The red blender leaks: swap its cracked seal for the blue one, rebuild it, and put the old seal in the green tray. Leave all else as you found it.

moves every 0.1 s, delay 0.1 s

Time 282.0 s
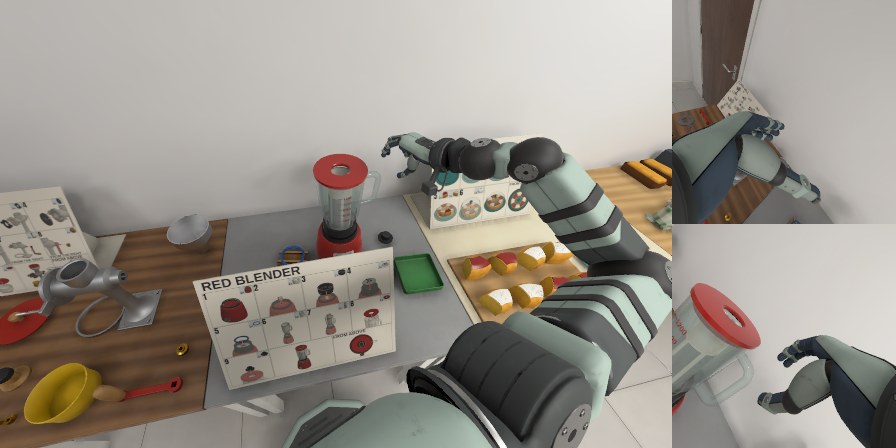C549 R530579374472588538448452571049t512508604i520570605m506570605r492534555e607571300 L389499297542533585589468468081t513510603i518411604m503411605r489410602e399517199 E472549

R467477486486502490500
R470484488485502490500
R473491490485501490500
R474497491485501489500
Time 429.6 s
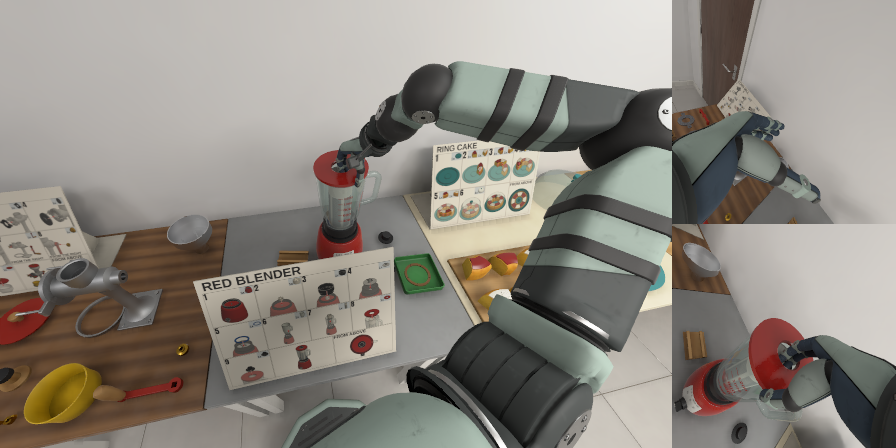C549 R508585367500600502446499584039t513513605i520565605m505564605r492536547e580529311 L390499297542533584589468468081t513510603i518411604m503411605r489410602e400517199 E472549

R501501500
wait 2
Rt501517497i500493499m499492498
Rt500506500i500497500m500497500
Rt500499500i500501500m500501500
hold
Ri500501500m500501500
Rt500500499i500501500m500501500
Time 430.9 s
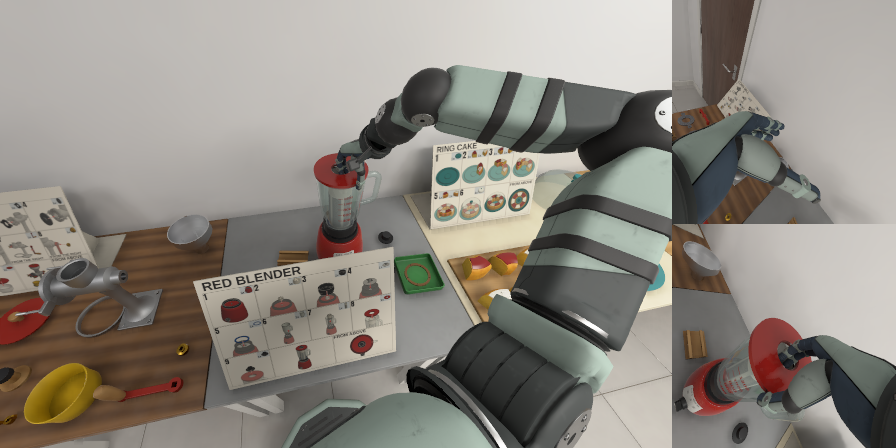C549 R508586367500600501446499584054t513505604i520572605m506572606r492535549e580529311 L390499297542533584589468468081t513510603i518411604m503411605r489410602e400517199 E472549

Rr500499505
Rr500499505
R500498498
R500489499499500500500
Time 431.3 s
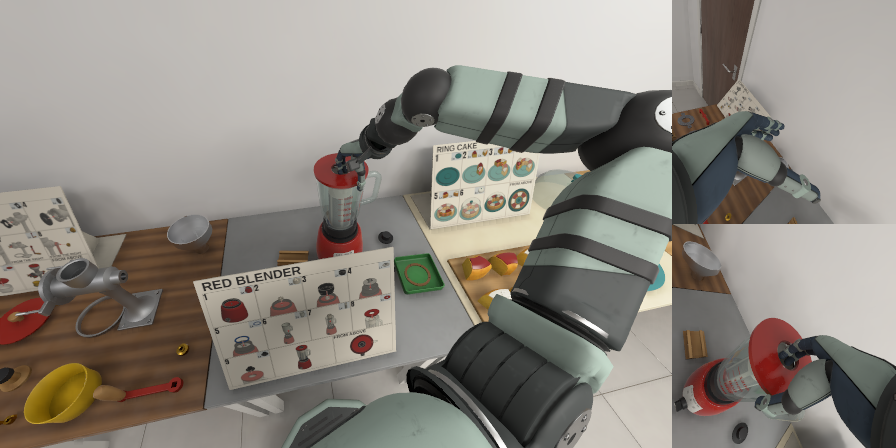C549 R508586367500600501446499584058t513504604i520574605m506574605r492534555e580529311 L390499297542533584589468468081t513510603i518411604m503411605r489410602e400517199 E472549

R499481501
R494482509499500499500
R488489517
R485499520
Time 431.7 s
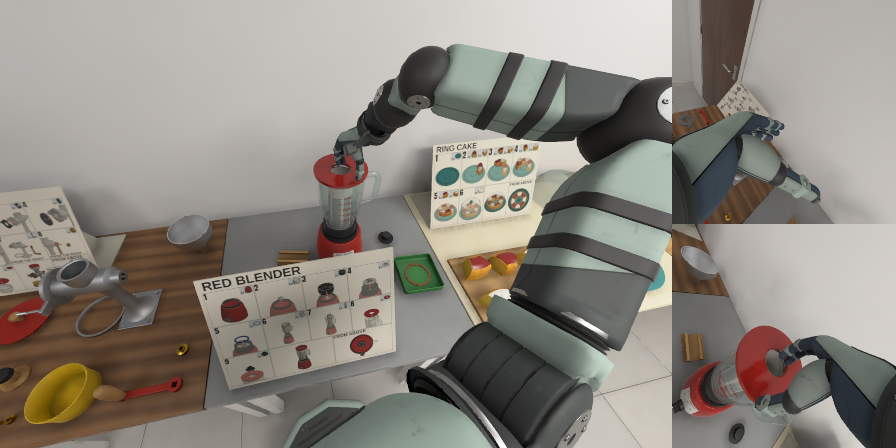C549 R505580371501600500446500584058t513504604i520574605m506574605r492534555e574525312 L390499297542533585589468468081t513510603i518411604m503411605r489410602e399517199 E472549

R488506518
R494511510
R499512502
R502508498
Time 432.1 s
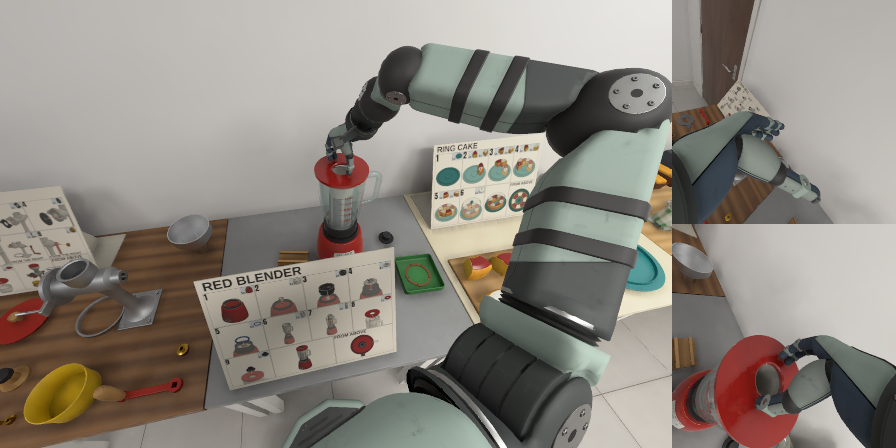C549 R502583376501600500446501584058t513504604i520574605m506574605r492534555e570525314 L390500297542533584589468469081t513510603i518411604m503411605r489410602e400517199 E472549

Rt500501500
R502504499499500500500
Rm500499500
hold
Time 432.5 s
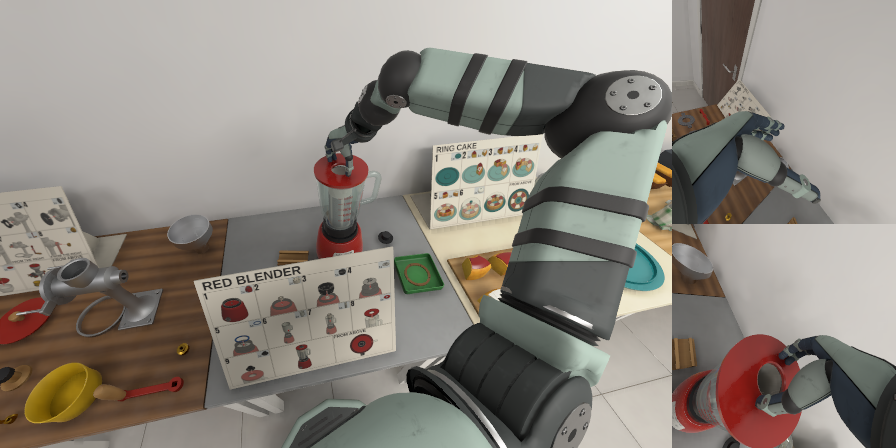C549 R502583376500600500446500584057t513504604i520574605m505575605r492534555e570526315 L390499297542533585589468468081t513510603i518411604m503411605r489410602e400517199 E472549

Rm500499500
R502505498t499500500
R502508498
R502511499
R502514499m500499501
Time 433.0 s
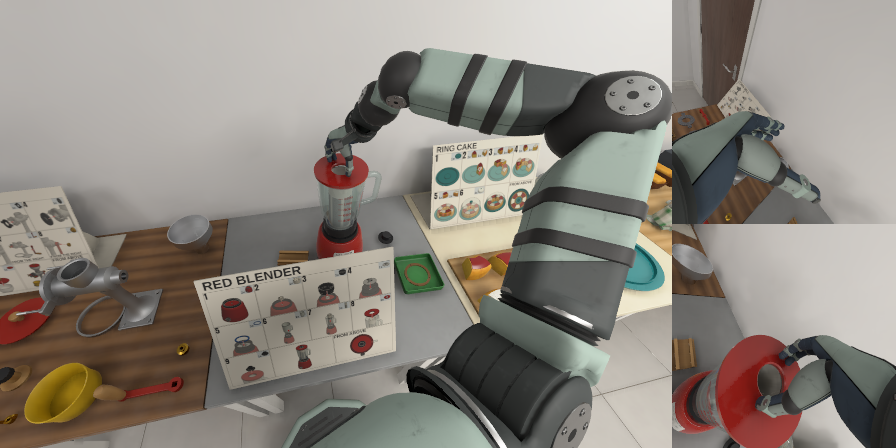C549 R501584376500600500446500584058t512504604i520574605m505574605r492534555e570526316 L390499297542533585589468468081t513510603i518411604m503411605r489410602e400517200 E472549

R503516499t500501501
R503516499t501501501
Rm501500501
hold
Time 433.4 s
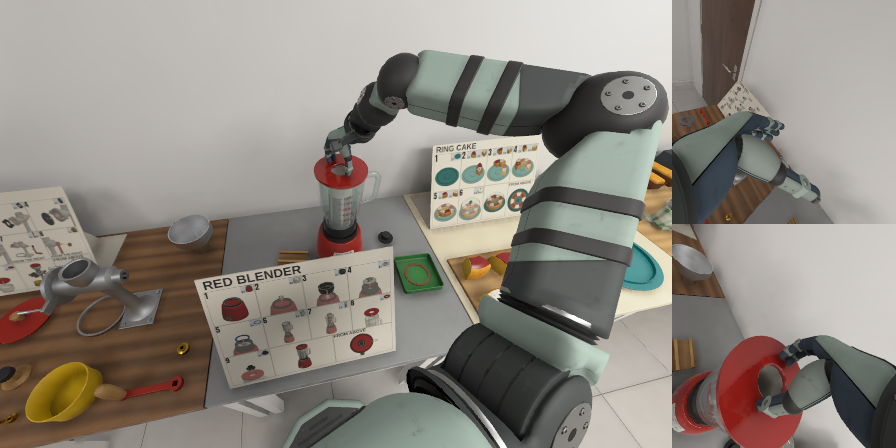C549 R501584377500600500446500584058t511503604i520574605m504574605r492534555e569526316 L389500297542533585589468468081t513510603i518411604m503411605r489410602e399517200 E472549

Rt502502501
Rm502500501
hold
R504515499i500497500m501498500
R504505498t501504500i500494500m501495500
R504493498t501508499i500494500
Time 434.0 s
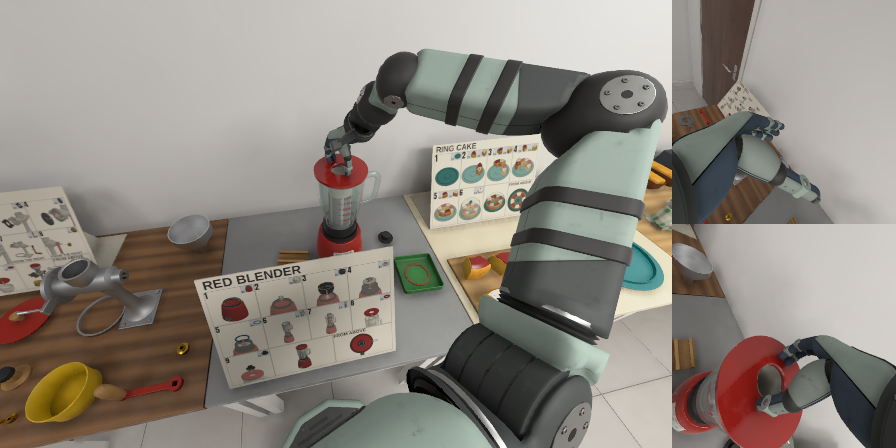C549 R501584377500600499446501584055t512505605i520571605m505574605r492534555e569526316 L389499298542533585589468468081t513510603i518411604m503411605r489410602e399517200 E472549

R507481499502499501500t501508499i500495500e507498495
R513472500505499503500t500503500m500495500
R525478501509499506500i500499500m500499500
R536489503513499509500t501514499i499493500m499493499r500500499
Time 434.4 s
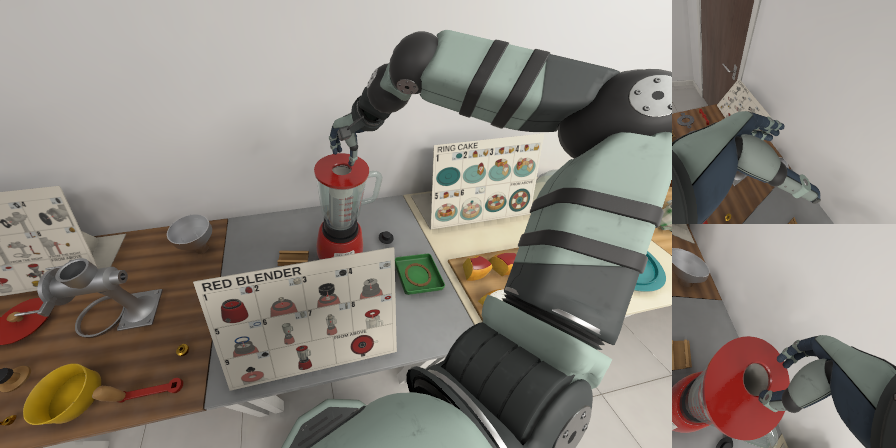C549 R507575377496600506445493583044t513511605i520567605m506567605r492534555e577526311 L390499297542533584589468468081t513510603i518411604m503411605r489410602e400517199 E472549

R544503507515498510500t500501500i500499500m500499500r500500501
R546514509514497509500t500505499i500498500m500497500r500500501e554562491
R545524510511497508500t499495500i501503500m500502500e545575493
R543530510509497506500m500501500e535573488
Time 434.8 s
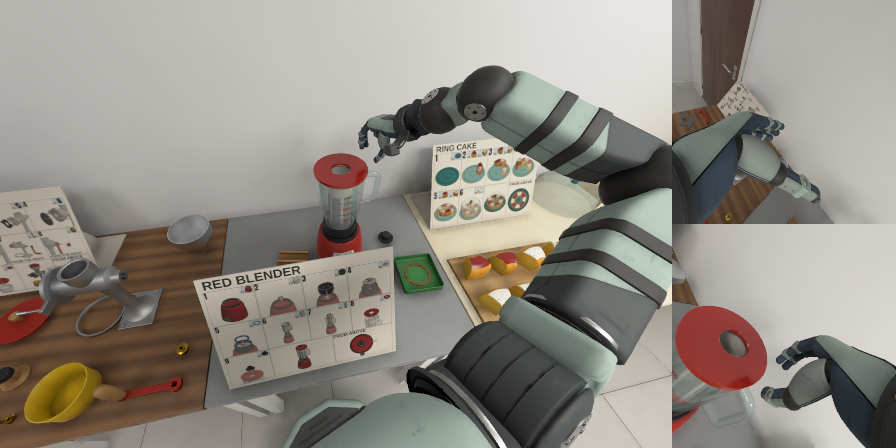C549 R524580381482595525445469578036t513516604i520564605m505565605r492534556e598551307 L390499297542533584589468468081t513510603i518411604m503411605r489410602e399517199 E472549

R540536509505497503500
R536539507502497501500
R529542506500497499500
R525546506497497498500
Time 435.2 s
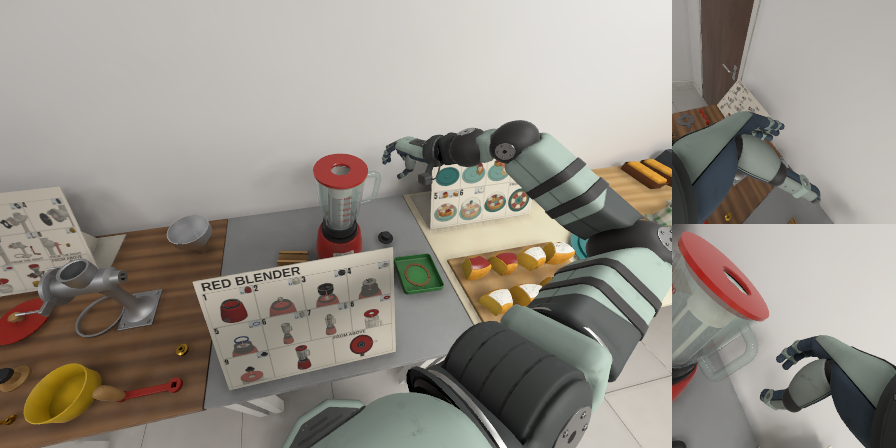C549 R538594385478593529443464574040t512513604i520566605m505566605r492534556e605568302 L390499297542533584589468468081t513510603i518411604m503411605r489410602e399517199 E472549

R520547506495498496500
R515550506493498494500
R510551505492498493500
R506551503492498493500
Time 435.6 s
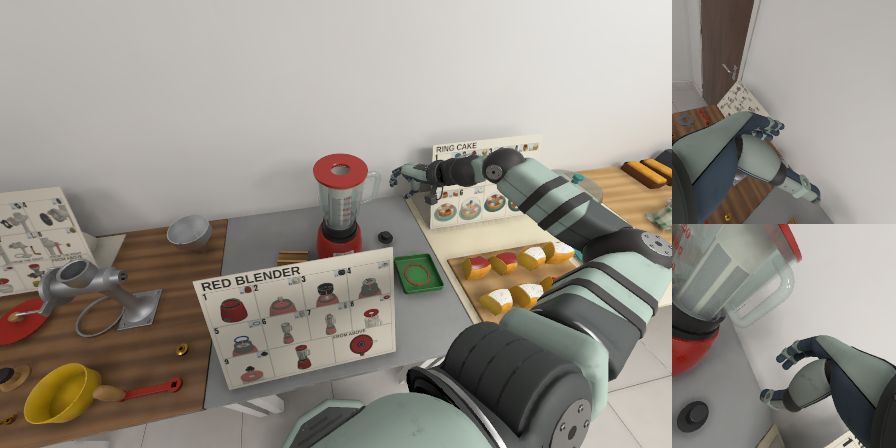C549 R547619388485597518437477574040t512513604i520566605m505566605r492534556e605570302 L389499297542533584589468468081t513510603i518411604m503411605r489410602e399517199 E472549

R501551501492498493500
R498552500492499493500
R494552500492499493500
R491549499493499494500
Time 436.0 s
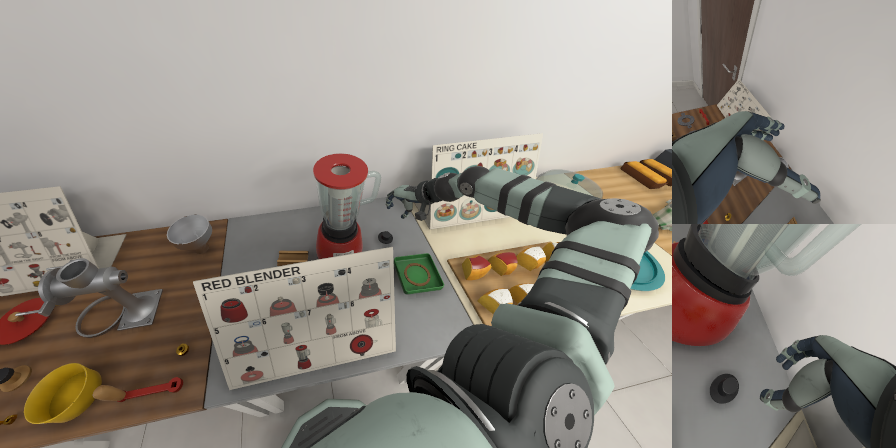C549 R547641388495600505434493575040t512513604i520566605m505566605r492534556e596563313 L390499297542533585589468468081t513510603i518411604m503411605r489410602e399517199 E472549

R490540498495499495500
R492529497497500497500
R495514498
R498503498500500500500
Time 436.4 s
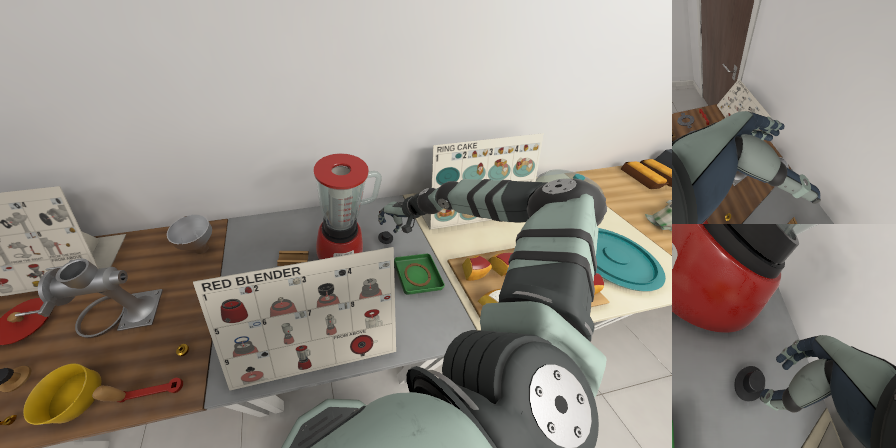C549 R544655387500600500433500575040t512513604i520566605m505566605r492534556e588564320 L390499297542533584589468469081t513510603i518411604m503411605r489410602e400517199 E472549

hold
hold
R500499499
hold
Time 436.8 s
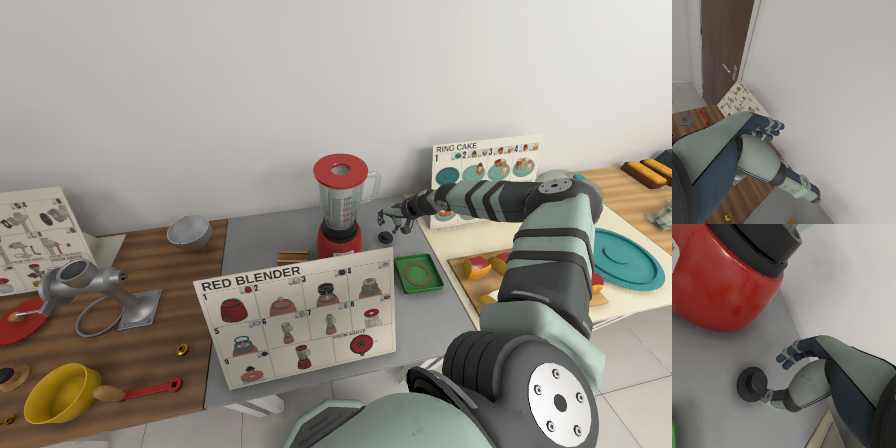C549 R544654387500600500433500574040t512513604i520566605m505566605r492534556e588564320 L390499297542533585589468468081t513510603i518411604m503411605r489410602e399517199 E472549

hold
hold
R500507499
R500516499
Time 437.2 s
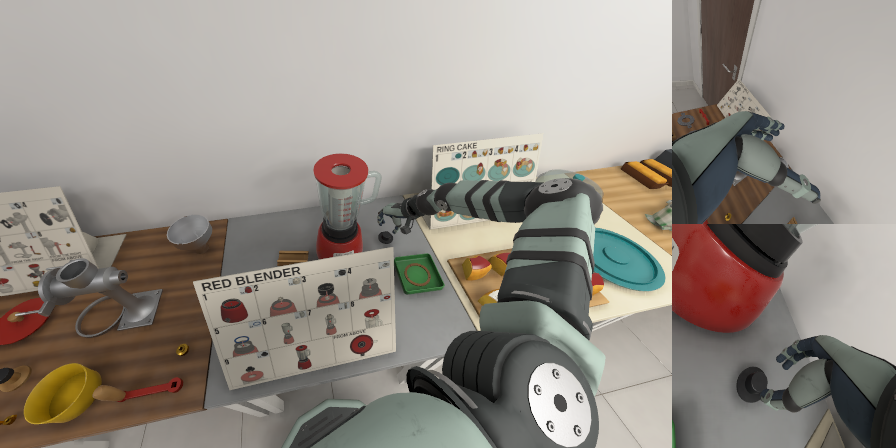C549 R544656387500600500433500574040t512513604i520566605m505566605r492534556e587564320 L390499297542533584589468468081t513510603i518411604m503411605r489410602e399517199 E472549

R500521499
R500522499
R500518499
R500513498
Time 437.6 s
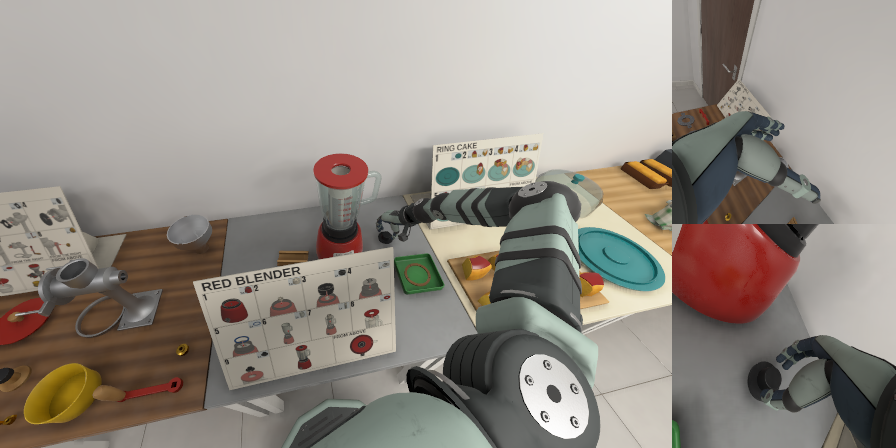C549 R544665387500600499433501575040t512513604i520566605m505566605r492534556e584568323 L390499297542533584589468468081t513510603i518411604m503411605r489410602e399517199 E472549

R499506498
hold
hold
hold
Rt500502500i500498500m500499500
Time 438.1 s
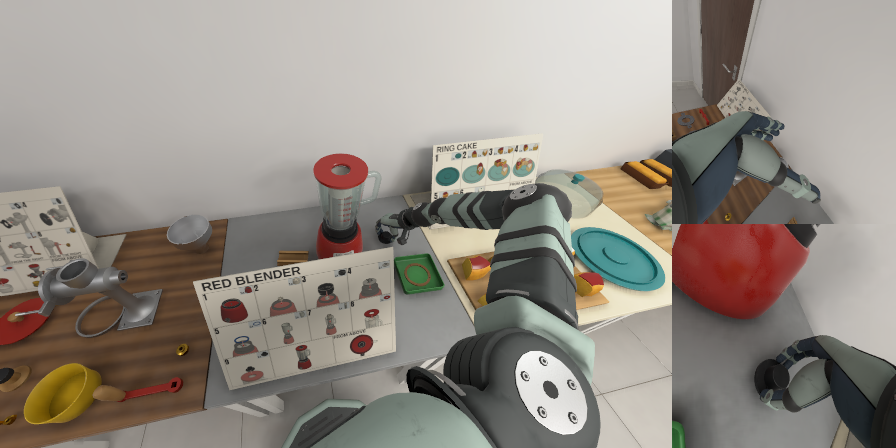C549 R544667387500600500433500574040t512513604i520565605m505566605r492534556e583569324 L390499297542533584589468468081t513510603i518411604m503411605r489410602e399517199 E472549

Rt500505500i500495500m500496500
hold
Rt500505500i500495500m500496500
Rt500504500i500496500m500496500
Rt500504500i500496500m500496500
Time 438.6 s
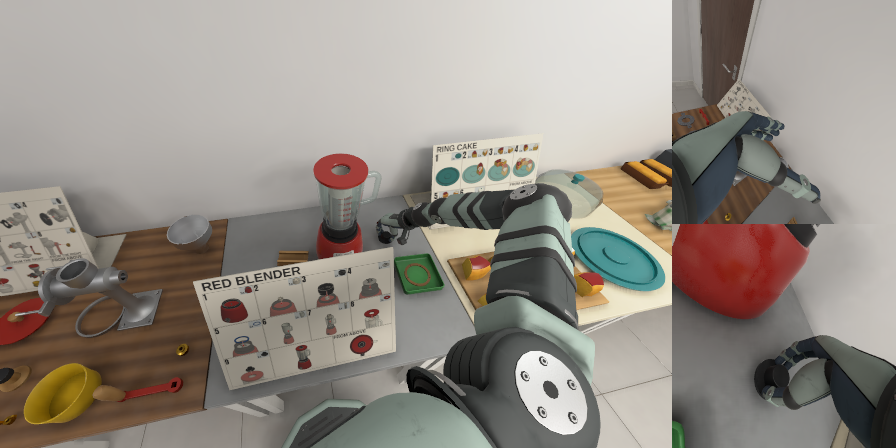C549 R544667387500600500433500574029t512519604i520559605m505561605r492534556e583569324 L390499297542533584589468468081t513510603i518411604m503411605r489410602e399517199 E472549

Rt500504500i500496500m500496500
Rt500499500i500496500m500501500
Rt500503500i499499500m500499500r500500499
Rt501509498i499497499m500496499r500500498
Rt501514497i499496499m500494499r500500497
